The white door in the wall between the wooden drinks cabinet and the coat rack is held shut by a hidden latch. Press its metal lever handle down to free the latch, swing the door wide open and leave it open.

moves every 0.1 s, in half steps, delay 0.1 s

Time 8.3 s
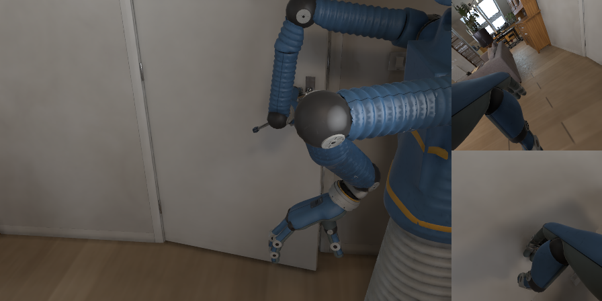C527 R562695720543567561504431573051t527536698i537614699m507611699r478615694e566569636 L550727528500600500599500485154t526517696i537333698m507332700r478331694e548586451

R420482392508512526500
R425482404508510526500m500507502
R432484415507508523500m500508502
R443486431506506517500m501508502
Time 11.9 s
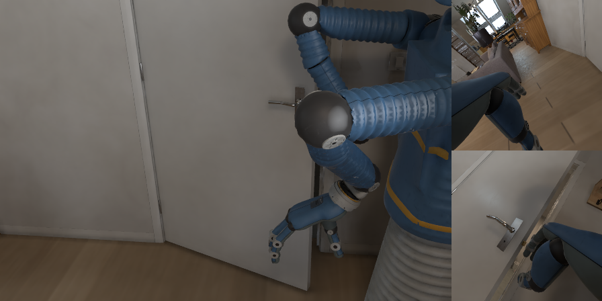C527 R596692682493569572493428569053t527536698i537614700m507614700r478615694e564580622 L551727528500600500599500485154t526517696i537333698m507332700r478331694e548586451

R543594603496466500500e489646522 Le499494506
R525594606496462500500e500650528
R508594607496458502500
R491590604496456502500
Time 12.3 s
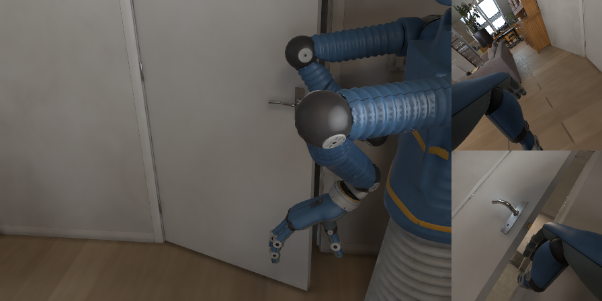C527 R600707699478571567478430567053t527536698i537614700m507614700r478615694e563606625 L551727528500600500599500485154t526517696i537333698m507332700r478331694e548586451

R475584600498454503500
R463576592498454503500
R453570586498454503500
R447564578498452503500e530594525
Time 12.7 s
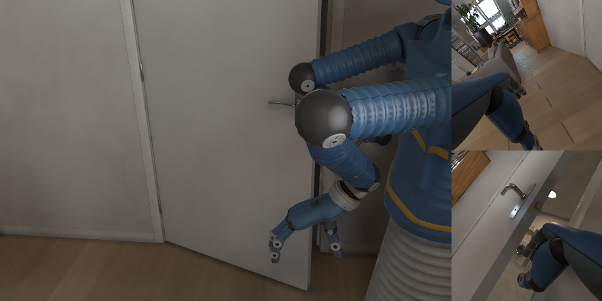C527 R593720713460572556461431561053t527536698i537614700m507614700r478615694e568629632 L551727528500600500599500485154t526517696i537333698m507332700r478331694e548586451

R441560572498452503500e533590519
R438554565498452503500e534584521
R433548558498452503500
R433544551498454503500
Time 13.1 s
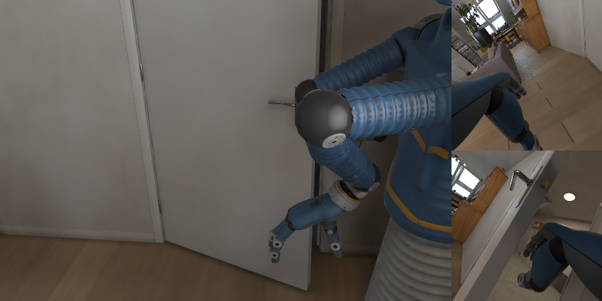C527 R583729723446573541446432550053t527536698i537614700m507614700r478615694e574645637 L551727528500600500599500485154t526517696i537333698m507332700r478331694e548586451

R431540545498454503500
R435534535498456503500
R440526527498462503500
R450518517499470502500
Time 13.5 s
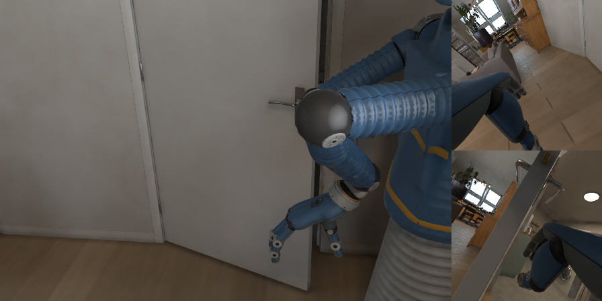C527 R572736729437574524436433537053t527536698i537614700m507614700r478615694e580654645 L551727528500600500599500485154t526517696i537333698m507332700r478331694e548586451

R463510511501478503500
R476506504
R487500502501494503500
hold
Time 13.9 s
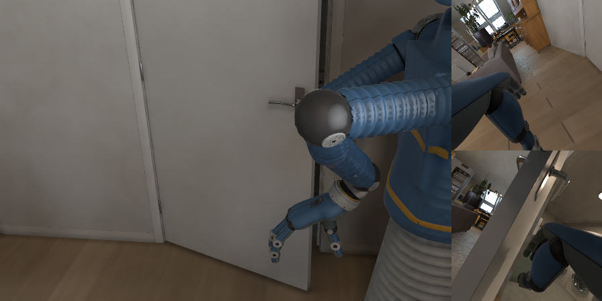C527 R567737730434573517433432530053t527536698i537614700m507614700r478615694e582656648 L551727528500600500599500485154t526517696i537333698m507332700r478331694e548586451

hold
R500500500502500501500
hold
R501500498
hold
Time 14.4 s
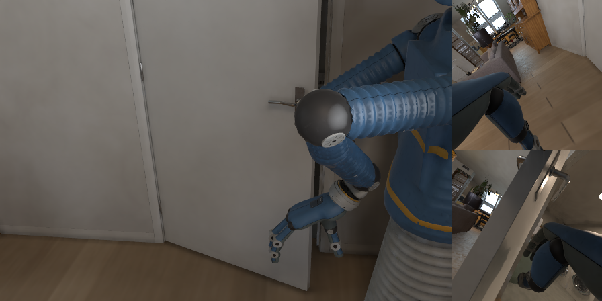C527 R566737730434573517433432530053t527536698i537614700m507614700r478615694e582656648 L551727528500600500599500485154t526517696i537333698m507332700r478331694e548586451

R497498493
R488500488499498502500
R477500479500494504500e494498478
R467500469500492504500e495498474
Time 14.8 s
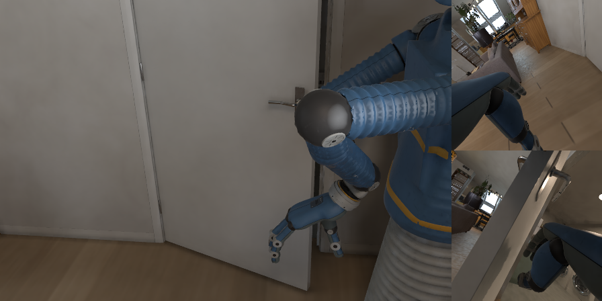C527 R565737729433573517433432530053t527536698i537614700m507614700r478615694e582656647 L551727528500600500599500485154t526517696i537333698m507332700r478331694e548586451

R464500460499490506500e492494467
R460498453e488488462
R457496447500496504500e483480455
R452494436497498505500e477470444
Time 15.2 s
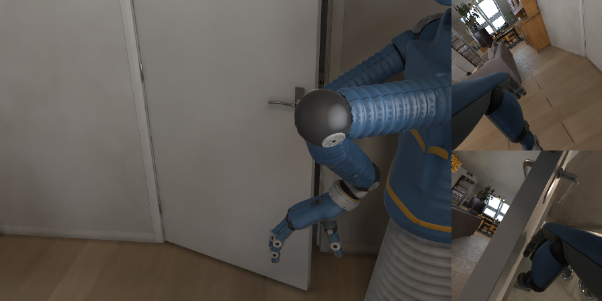C527 R559737723431571513434430527053t527536698i537614700m507614700r478615694e580655643 L551727528500600500599500485154t526517696i537333698m507332700r478331694e548586451

R436490420496498507500e473460432
R423488407494500506500e468448420
R411482400493502508500i501504500e467438415
R404478399490504508500i501504500e467430415
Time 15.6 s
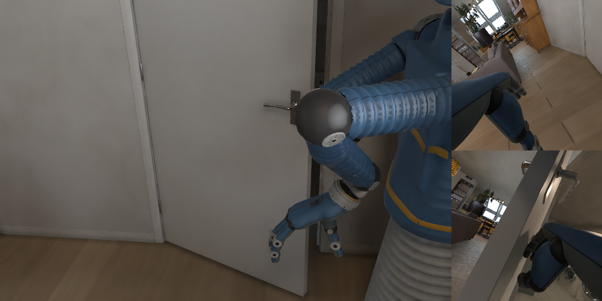C527 R549736711429569512436429529052t527536698i537612700m507614700r478615694e576648632 L551727528500600500599500485154t526517696i537333698m507332700r478331694e548586451

R399474400488504509500i501503500e464416439
R395472407487504511500i501503501e458398480
R391468414484502511500i500502501e457390509
R387466421481500512500e460386532
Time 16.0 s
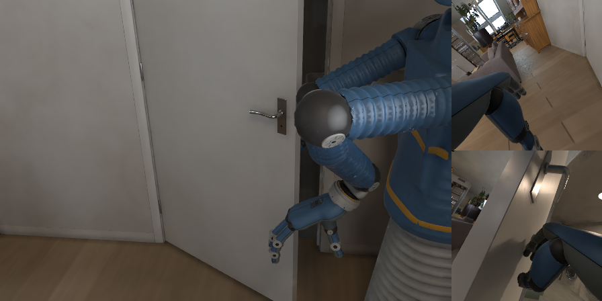C527 R533732696425566511441427535054t527536698i538616700m507614700r478615694e570633625 L551727528500600500599500485154t526517696i537333698m507332700r478331694e548586451

R384462426479496511500e470402524
R383456430478494510500e475408530
R384450433478494510500i500501500e479410523
R382448436479496508500e483414520
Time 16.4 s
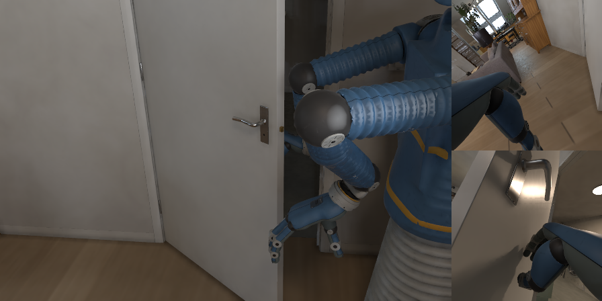C527 R514726684421561504446428543053t527536698i537615700m507614700r478615694e565617628 L550727528500600500599500485154t526517696i537333698m507332700r478331694e548586451

R384446437479498508500e487418530
R384442440480498507500i500499500e490420524
R382440444480498507500
R383438446481498505500
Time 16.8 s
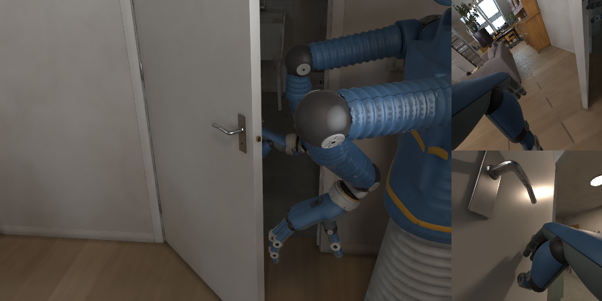C527 R495717673418558498449431551053t527536698i537614700m507614700r478615694e563603631 L550727528500600500599500485154t526517696i537333698m507332700r478331694e548586451

R382438448480498502500
R383436451481498500500e499440521
R381434454483500501500e500444531 Le502500497
R382432460484500500500i501502500e501454529
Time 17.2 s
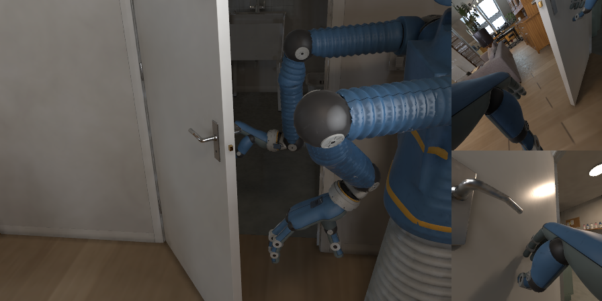C527 R473706664418556490450436559052t527536698i537613700m507614700r478615694e563590632 L550727528500600500599500485154t526517696i537333698m507332700r478331694e548586451

R384434463484500500500e502466515
R387434467485498498500e502476508
R389436471485500498500i500502500
R393438476487500499500
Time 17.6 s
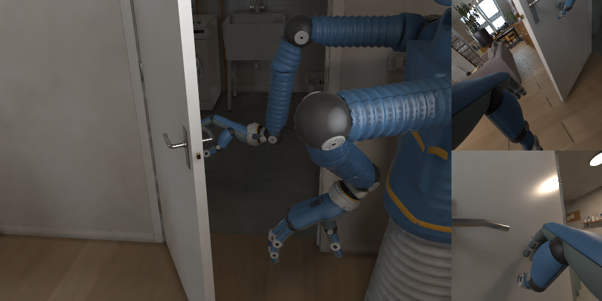C527 R456697658418555486450442564053t527536698i538614700m507614700r478615694e564581633 L550727528500600500599500485154t526517696i537333698m507332700r478331694e549587451

R397440481488500497500
R403440484489500498500
R405444487489500498500i500499500
R410444491489502498500
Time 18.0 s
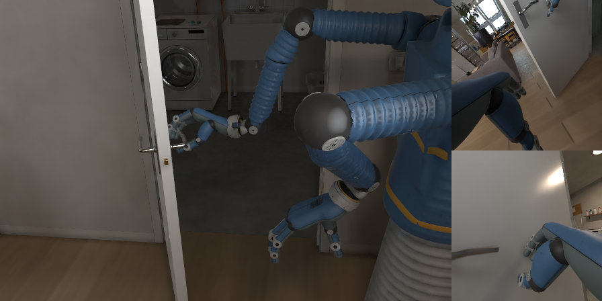C527 R438688654419555481449447568053t527536698i537615700m507614700r478615694e564577634 L550727528500600500599500485154t526517696i537333698m507332700r478331694e549587450

R413448494489502498500
R418450497490502497500
R423452500492500498500
R426454503492500498500
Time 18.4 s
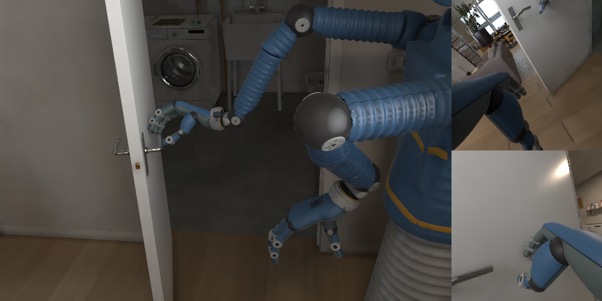C527 R422678652420555477448453571053t527536698i537614699m507614700r478615694e565575636 L550727528500600500599500485154t526517696i537333698m507332700r478331694e549587450

R431456503492500498500
R434460505492502498500
R439462508494502499500
R444464511493502500500
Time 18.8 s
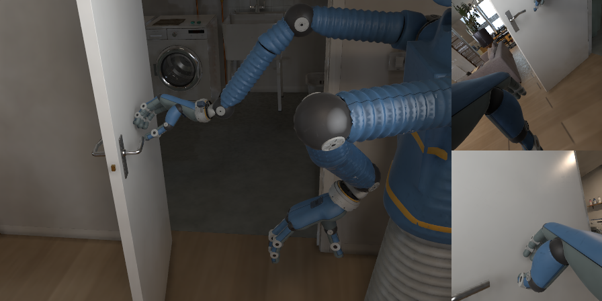C527 R411672651421556475446457572053t527536698i537614699m507614700r478615694e564577638 L550727528500600500599500485154t526517696i537333698m507332700r478331694e549587450

R448466513
R452468513495500501500
R457468514496500500500
R465478516494500499500
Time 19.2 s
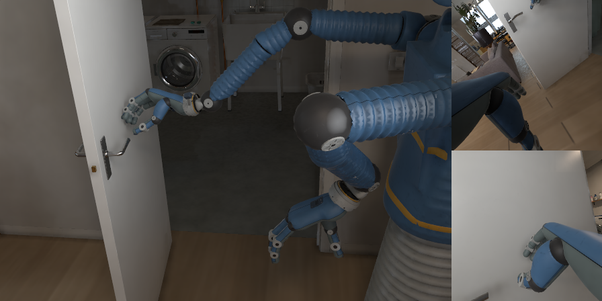C527 R401666652422555472445460573053t527536698i537614699m507614700r478615694e564581640 L550727528500600500599500485154t526517696i537333698m507332700r478331694e549587450

R475486518495502497500
R483494520
R492502521497504498500
R504514521498504496500
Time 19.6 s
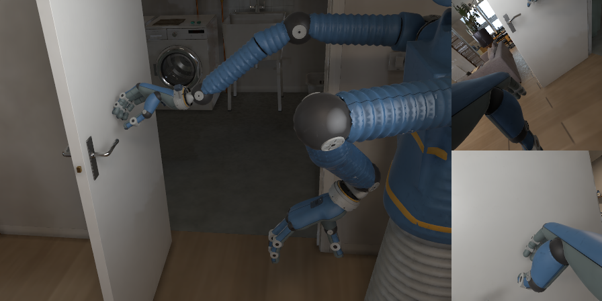C527 R394661653422555470444462574053t527536698i537614700m507614700r478615694e564584642 L550727528500600500599500485154t526517696i537333698m507332700r478331694e549587450

R514522520
hold
hold
hold
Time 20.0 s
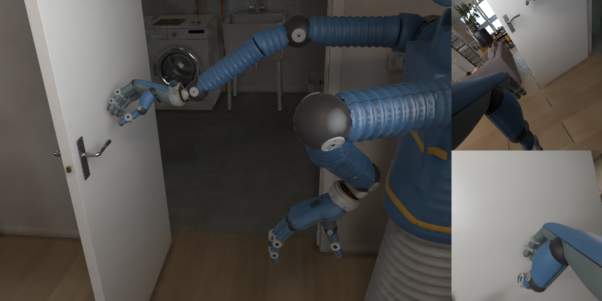C527 R391658653422554469445463574053t527536698i537614700m507614700r478615694e563586642 L550727528500600500599500485154t526517696i537333698m507332700r478331694e549587450

hold
hold
R538546518t500491500i500509500m500508500r500508500
R545548515500502493500t500483500i500517500m500517500r500517500
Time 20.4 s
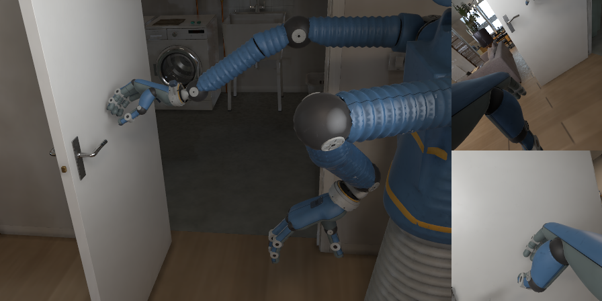C527 R391658653421554469445462575053t527535698i537614700m507614700r478615694e563586642 L550727528500600500599500485154t526517696i537333698m507332700r478331694e549587450

R558548512t500476500i500523500m500521500r500523500
R572550508499502490500t500474500i500525500m500523500r500522500e497526498
R597558502498502487500t500474500i500525500m500526500r500525500e498498492
R616566493497502486500t500479501i499521501m500528500r500521499e501484491
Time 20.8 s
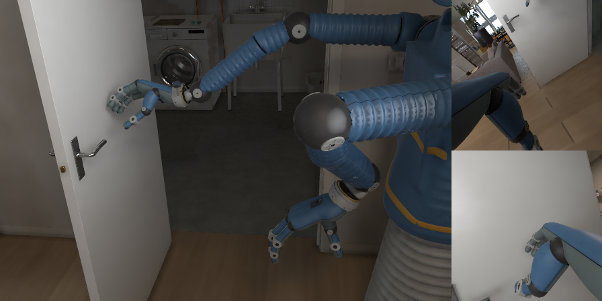C527 R396659653421553470446462575109t527507698i537643700m507641700r478642694e564578641 L550727528500600500599500485154t526517696i537333698m507332700r478331694e549587450

R628564488497502486500t500484499i499515500m501522499r500521500
R630550485498502487500t500487498r500514500
R618532482t500492498i500506498r500508500
R604520483498498492500
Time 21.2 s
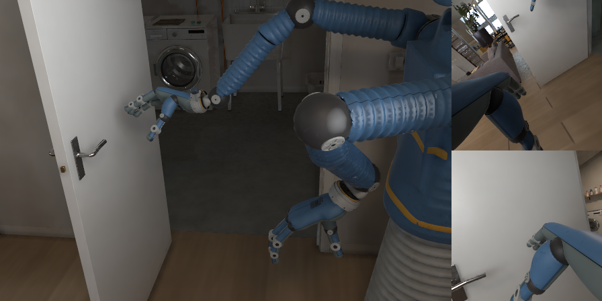C527 R416668652423557472446465577154t526485697i537663700m507667699r478668694e567565639 L551727528500600500599500485154t526517696i537333698m507332700r478331694e549587450

R583518486498498492500
R559514491
R536510494
hold
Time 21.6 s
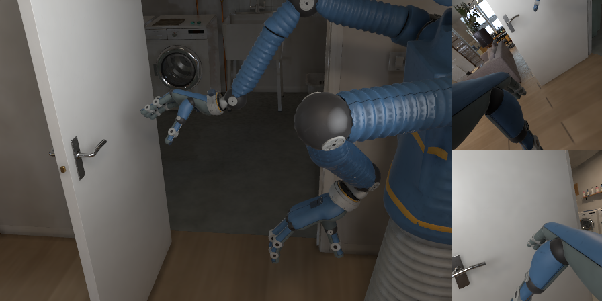C527 R429670650424559472446467577154t526482696i537664700m507667699r478669694e569559638 L551727528500600500599500485154t526517696i537333698m507332700r478331694e549587450

hold
hold
hold
hold
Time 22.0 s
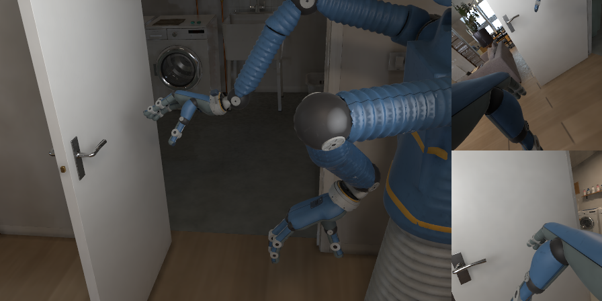C527 R430671649425560471445468577154t526482696i537664700m507667699r478669694e569558639 L550727528500600500599500485154t526517696i537333698m507332700r478331694e549587450

hold
R503500502
hold
hold
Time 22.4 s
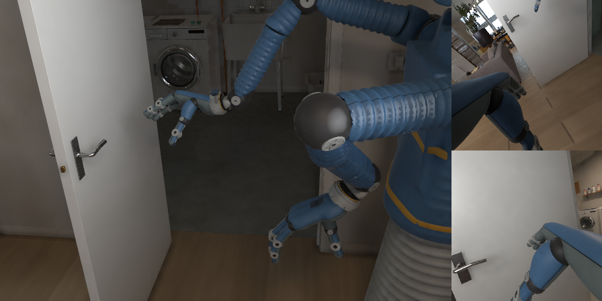C527 R430671649425560471444468577154t526482696i537664700m507667699r478669694e569558639 L551727528500600500599500485154t526517696i537333698m507332700r478331694e549587450

hold
hold
hold
hold
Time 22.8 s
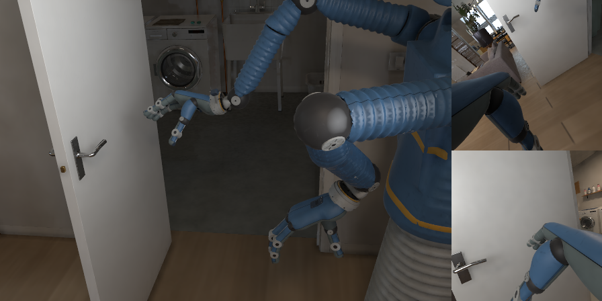C527 R430671649425560471444468577154t526482696i537664700m507667699r478669694e569558639 L550727528500600500599500485154t526517696i537333698m507332700r478331694e549587450

done
